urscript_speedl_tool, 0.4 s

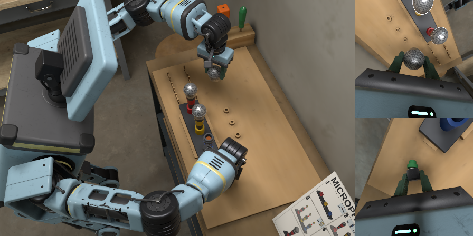R 80 1243 573, -8 100 3, 42 1 91, 30. L 64 1056 898, 0 100 0, -85 0 53, 50. Base. Camera 1291, -5 83 56, 100 6 0

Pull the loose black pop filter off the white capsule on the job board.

speedl(in_tool([0.014, -0.013, -0.010, -0.01, -0.55, -0.22]), a=5) # right
rq_move(197) # right
speedl(in_tool([0.000, 0.000, 0.000, 0.00, 0.00, 0.00]), a=5) # left
rq_move(162) # left
set_base([0.000, 0.000, 0.000])
